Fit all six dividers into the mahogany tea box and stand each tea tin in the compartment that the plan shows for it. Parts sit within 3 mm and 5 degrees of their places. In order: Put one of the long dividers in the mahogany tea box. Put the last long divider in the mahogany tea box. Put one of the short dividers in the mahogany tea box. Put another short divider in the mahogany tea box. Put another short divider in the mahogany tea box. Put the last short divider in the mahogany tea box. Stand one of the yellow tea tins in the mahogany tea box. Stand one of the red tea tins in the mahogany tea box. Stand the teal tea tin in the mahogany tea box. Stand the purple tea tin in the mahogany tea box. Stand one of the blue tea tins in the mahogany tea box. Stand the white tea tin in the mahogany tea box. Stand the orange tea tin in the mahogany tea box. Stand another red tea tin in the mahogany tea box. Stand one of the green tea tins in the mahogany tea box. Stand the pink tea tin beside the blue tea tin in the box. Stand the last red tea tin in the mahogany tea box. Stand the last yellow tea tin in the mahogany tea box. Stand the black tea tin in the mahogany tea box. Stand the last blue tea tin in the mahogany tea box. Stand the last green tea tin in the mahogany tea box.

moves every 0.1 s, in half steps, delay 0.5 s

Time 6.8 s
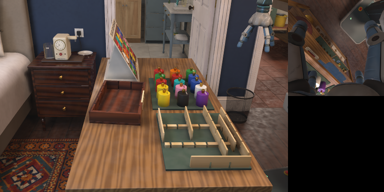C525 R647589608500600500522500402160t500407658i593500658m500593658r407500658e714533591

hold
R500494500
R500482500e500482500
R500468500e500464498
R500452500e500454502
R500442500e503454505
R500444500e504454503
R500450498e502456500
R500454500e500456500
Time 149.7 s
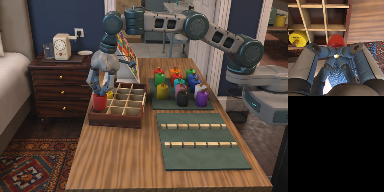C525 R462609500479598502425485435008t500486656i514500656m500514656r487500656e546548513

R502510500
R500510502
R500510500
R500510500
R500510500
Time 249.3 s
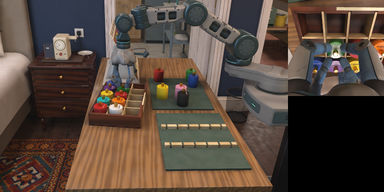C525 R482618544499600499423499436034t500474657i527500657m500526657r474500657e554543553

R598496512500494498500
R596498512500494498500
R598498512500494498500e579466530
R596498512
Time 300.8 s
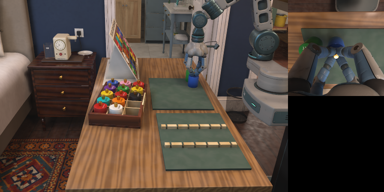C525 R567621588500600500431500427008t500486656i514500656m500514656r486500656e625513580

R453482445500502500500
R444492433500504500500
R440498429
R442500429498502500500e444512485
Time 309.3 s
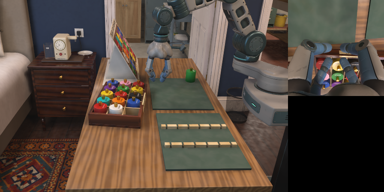C525 R523611549498600500426498433034t500473658i527500658m500526657r474500657e591520565

R562500579500496498500
R562500581
R562500579502498498500e555496529
R560500577502496498500
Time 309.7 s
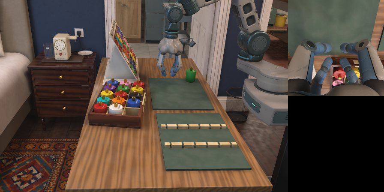C525 R536611565499600500428499431034t500473658i527500658m500526657r474500657e604516573

R560500577
R552506567
R543510555500498500500
R537514545
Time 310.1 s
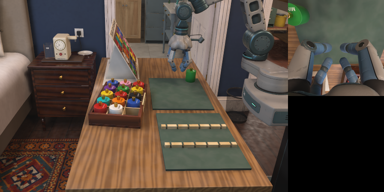C525 R549611582499600500429499429034t500473658i527500658m500526657r474500657e616515579

R529516537
R521516530500500498500
R517514522
R510510512
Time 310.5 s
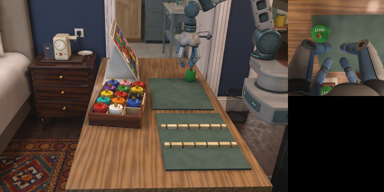C525 R562612598499600500431500428034t500473658i527500658m500526657r474500657e624514583

hold
hold
R500500500
R500504502
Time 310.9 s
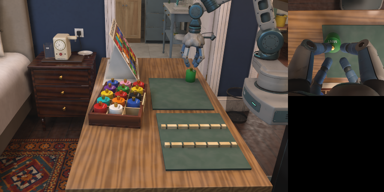C525 R567615604500600500431500427034t500473658i527500658m500526657r474500657e626514585

R500512502
R500518502
R500522502
R500520502
R500516500
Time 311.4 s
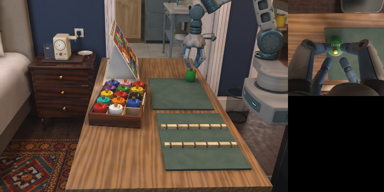C525 R567616605500600500431500427034t500473658i527500658m500526657r474500657e626514585

hold
hold
R500500500
Rt500506500i495500500m500496501r504500501
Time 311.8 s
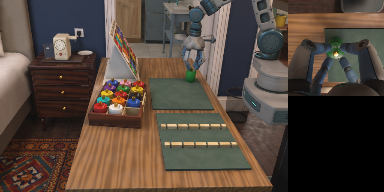C525 R568621606500600500431500427034t500473658i527500658m500526657r474500657e624515586

hold
Rt500506500i495500500m500495500r505500500
Rt500502499i498500499m500497499r503500499
Rt500504498i494500497m500492496r508500496
Rt500501500i498500500m500496499r503500500
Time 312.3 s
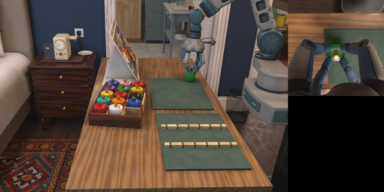C525 R567622606500600500431500427034t500473658i526500658m500526657r474500657e623515586

Rt500504500i497500500m500500501r504500500
Ri498500501m500503501
Rt500501500i499500500m500499500r501500500
Rt500504498i493500497m500491497r507500497
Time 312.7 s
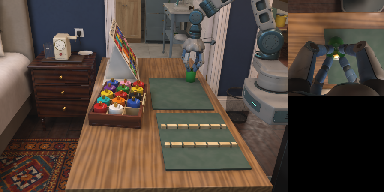C525 R567622606500600500431500427023t500480657i521500657m500522657r479500657e623515586

Rt500508495i487500493m500484493r513500493
Rt500511494i484500491m500482491r517500491
Rm500487493
hold
Ri487500494r513500493
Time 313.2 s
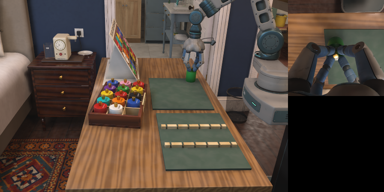C525 R567622606500600500431500427017t500483657i517500656m500519657r483500657e623515586

hold
hold
hold
hold
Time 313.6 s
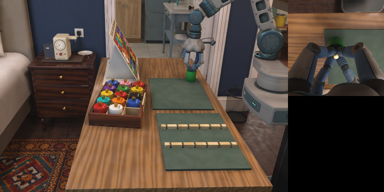C525 R567622606500600500431500427009t500486655i514500655m500514655r486500655e623515586

hold
R500492500
R500480500
R500462498
R498448496
R492446484
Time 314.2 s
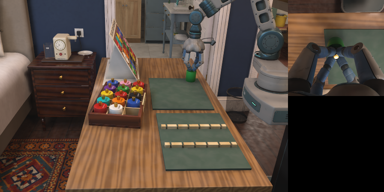C525 R567622606500600500431500427009t500486655i514500655m500514655r486500655e623515586

R483454470
R473470451
R462484435500502500500
R458496427500504500500
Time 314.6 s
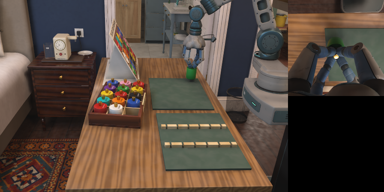C525 R567613605500600500431500427009t500486655i513500655m500514655r486500655e627514585

R456500423
R456500419498502500500
R456500417498502500500t500507497i487499493e464510481
R456500417
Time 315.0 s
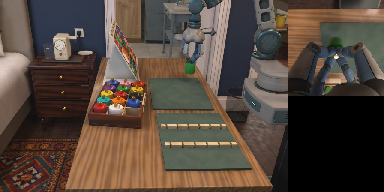C525 R562608596500600500431500428009t500486655i513500655m500514655r486500655e626512582

R456498417500502500500
R456498419500504500500
R456500421
R456500421498502502500
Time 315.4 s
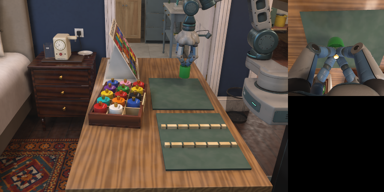C525 R553608579500600500429500429009t500486655i513500655m500514655r486500655e618513578

R456502419498502502500
R456500419498502500500i487499492r513499493
R456498421498502500500
R456498421
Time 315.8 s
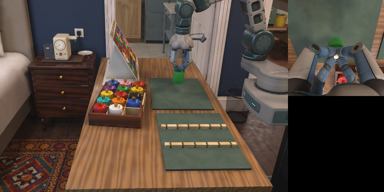C525 R543608561500600500428500431009t500486656i513500655m500514655r486500655e609515572

R458500421500504502500
R458500421e455522461
R458500421498502502500
R458500421498502500500
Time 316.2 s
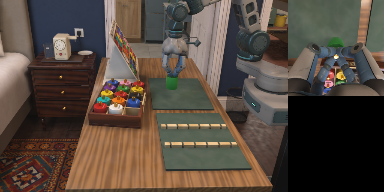C525 R533608544500600499427500432009t500486656i513500655m500514655r486500655e598517565

R454500419498502500500
R454500417
R456500419500502502500
R458502421500504502500
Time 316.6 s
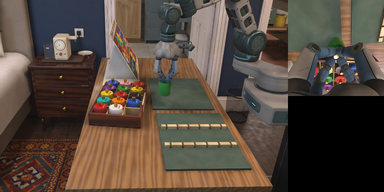C525 R524608527500600499425499434009t500486656i513500655m500514655r486500655e588521556

R456502427
R457500443498502502500
R457500459
R455502479
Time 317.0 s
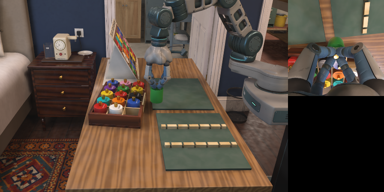C525 R514608508500600499424499435009t500486656i513500655m500514655r486500655e576526544

R456504495i487499493r513499493
R456504503i487499493r513499493
R458504505i487499493r513499493
R464502503i487499493r513499493
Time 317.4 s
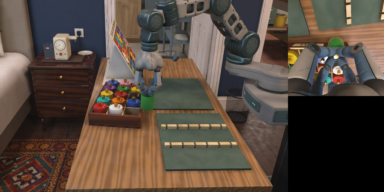C525 R504608496500600498423499436009t500486656i513500655m500514655r486500655e567532534

R474502503i487499493r513499493e482522494
R486500502i487499493m499488494r513499493
Ri487499493m499488494r513499493
Ri487499493m499488494r513498493
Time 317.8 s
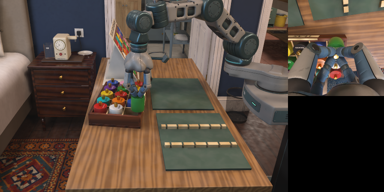C525 R496609497500600498423499436009t500486656i513500655m500514655r486500655e560537531

Ri487498493m499488494r513498493
Ri487498493m499488494r513498493
Ri487498492r513498492
Ri487498492m499488493r513498492
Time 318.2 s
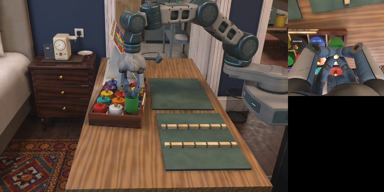C525 R492609497500600498423498436008t500486656i513500655m500514655r486500655e557540530

R502502498502500500500i487498492m499488493r513498492
R502506498i487498492m499488493r513498493
R502508498502500500500i487498492r513498493
R500510502i487498492r513498493
R500510502i487498493m499488494r513498493
R500510500i487498493m499488494r513498493
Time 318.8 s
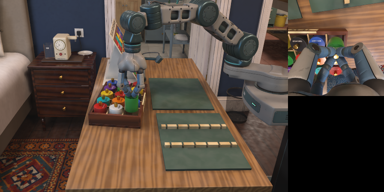C525 R492609497499600498423498436008t500486656i513500655m500514655r486500655e557540530

R500510500i487498493m499488494r513498493
R500510500i487498493m499488494r513498493
R500510502i487498492m499488493r513498493
R500510500i487498492m499488493r513498493
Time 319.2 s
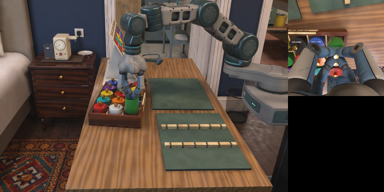C525 R493611497500600499423499436008t500486656i513500655m500514655r486500655e557540530

R500510500i487498492m499488493r513498493
R500510500i487498493m499488494r513498493
R500510500i487498493m499488494r513498493
R502510500i487498493m499488494r513498493
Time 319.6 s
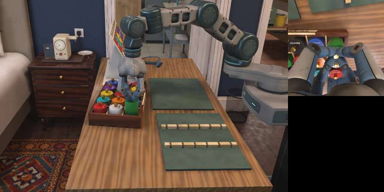C525 R492613497500600499423499436008t500486656i513500655m500514655r486500655e557541529

R502510500i487498492m499488493r513498493
R500510502i487498492m499488493r513498493
R500510500i487498492m499488493r513498493
R500510500i487498493m499488493r513498493
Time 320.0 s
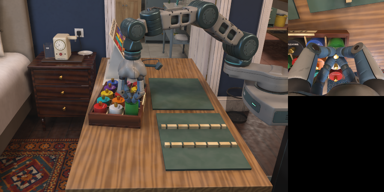C525 R492616497499600499423499436008t500486656i513500655m500514655r486500655e557542529

R502510500i487498493m499488493r513498493
R500510500i487498493m499488493r513498493
R500510500i487498493m499488494r513498493
R500510500i487498493m499488494r513498493
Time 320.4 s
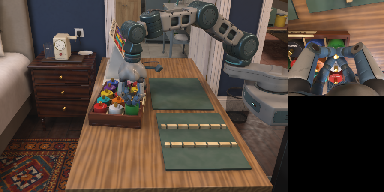C525 R493618497500600499423499436008t500486656i513500655m500514655r486500655e557542530

R500506500i487498493m499488494r513497493
Ri487498493m499488493r513497493
Ri487497493m499488493r513497493
Ri487497493m499488493r513497493
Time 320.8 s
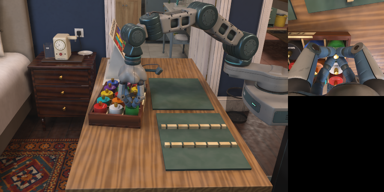C525 R493621497500600499423499436008t500486656i513500655m500514655r486500655e556543529

Rt500506497i490498495m499491495r510498495
Rt500502499i497499498m500497498r503499498
Rt500499500i501500500m500501500r499500500
Rt500497500i503500500m500503500r497500500
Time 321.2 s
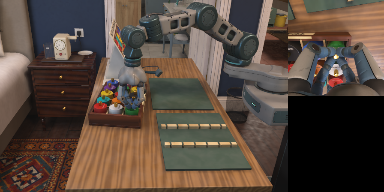C525 R493622497500600499423499436008t500486656i513500655m500514655r486500655e556543529

Rt500495500i505500500m500505500r495500500
Rt500489501i511500501m500510501r490500501
Ri509500502
Ri507500502m500507502r493500502
hold
Rt500499501i502500501
R500498500
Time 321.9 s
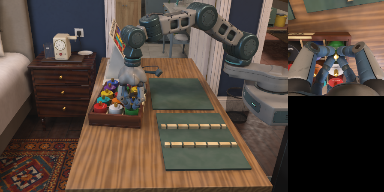C525 R493622497499600499423499436024t500478656i521500656m500521656r479500656e556543529

R500496500m500501500
R500492500
R500488500
R500482500
R500472500
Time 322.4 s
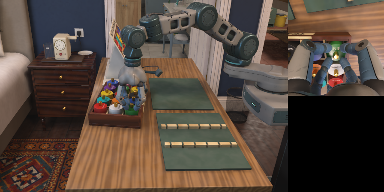C525 R493622497500600499423499436034t500473657i526500657m500526657r474500657e556543529

R500464502
R506462510
R516462518
R531464533
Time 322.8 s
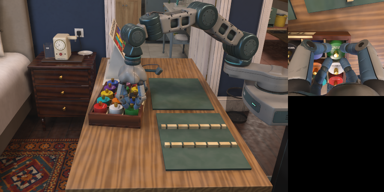C525 R493619497499600499423499436034t500473658i526500658m500527657r474500658e557542529

R541464547t500496500i505500500m500504500r495500500
R549466559
R554472563t500495500i506500500m500505500r495500500e553466555
R554480565t500489500i511500500m500511500r489500500
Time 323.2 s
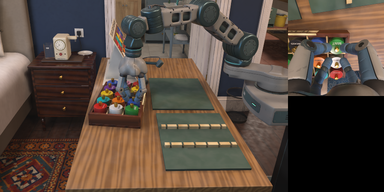C525 R494611499499600499423499436034t500473658i526500658m500527657r474500658e559538531

R554488565t500495500i505500500m500505500r495500500
R554490565t500485500i515500500m500515500r485500500
R556490567t500496500i505500500m500505500r495500500
R556490567t500486500i515500500m500515500r485500500
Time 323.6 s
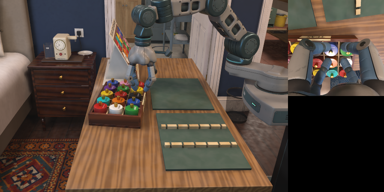C525 R506604512499600499423499436043t500469658i531500658m500531657r469500658e570530542

R554492565t500497500i504500500m500504500r496500500
R552492563t500486500i515500500m500515500r485500500
R554492565t500496500i504500500m500504500r496500500
R556492567t500486500i515500500m500515500r485500500
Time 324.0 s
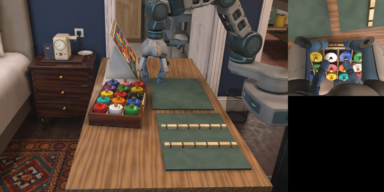C525 R516602524499600499423499436066t500457658i542500658m500542658r458500658e582523552

R556490567t500496500i504500500m500505500r495500500
R554490565t500485500i515500500m500516500r484500500
R551492561t500495499i505500499m500506499r494500499
R541494551t500485499i516500499m500516499r484500499
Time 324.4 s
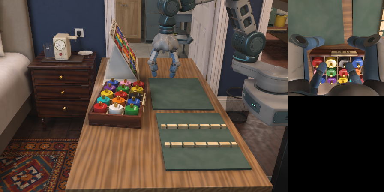C525 R527600538499600499423499436088t500446658i553500658m500553658r447500658e594518562

R531494537t500478499i524500499m500523499r477500499
R516496520t500476501i524500501m500523501r476500501
Ri521500500m500520500r480500500
Rt500491500
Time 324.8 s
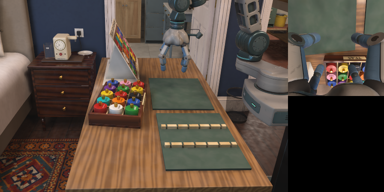C525 R539598552499600499423499436111t500435658i564500658m500564658r436500658e607514569

Rt500496499
hold
hold
hold
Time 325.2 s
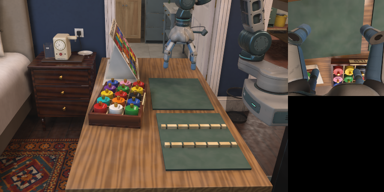C525 R543598557499600499423499436159t500410658i588500658m500588658r411500658e612513571

hold
hold
hold
hold
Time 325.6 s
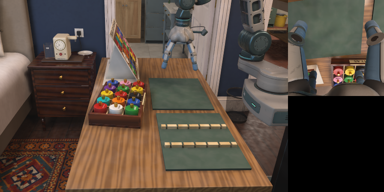C525 R543598557500600499423499436160t500406657i594500658m500593657r407500658e612513571

hold
hold
hold
hold
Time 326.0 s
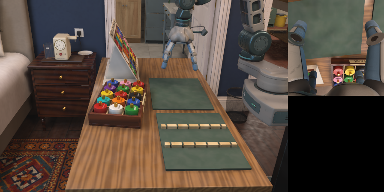C525 R543598557500600499423499436160t500406657i594500658m500593657r407500658e612513571

done
